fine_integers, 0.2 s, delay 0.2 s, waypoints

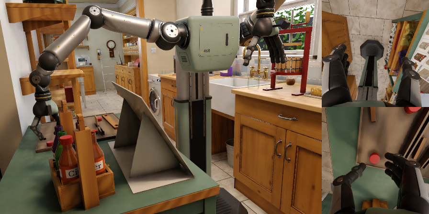R 122 -814 909, 1 1 -100, -35 94 0, 46, tips 0 -32 145, 23 31 147, 0 31 146, -23 31 147. L 484 -42 1175, 0 0 -100, 0 -100 0, 126, tips 0 76 145, 23 -74 147, 0 -74 147, -23 -74 147. Base. Camera 1169 -717 1227, -91 35 -23, 37 93 -5
12186,-81439,90933,-5644,30823,63,4554,0,-3248,14486,2303,3060,14655,0,3075,14637,-2303,3120,14697,48358,-4155,117546,-31402,-3,34,12610,0,7574,14486,2303,-7408,14653,0,-7408,14653,-2303,-7408,14653,0,0,0

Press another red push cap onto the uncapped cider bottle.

12111,-81625,90533,-5613,30796,77,4588,0,-3279,14488,2303,3039,14693,0,3006,14630,-2303,3144,14698,48368,-4203,117528,-31411,-2,15,12610,0,7575,14485,2303,-7408,14653,0,-7408,14653,-2303,-7408,14653,22,-15,1
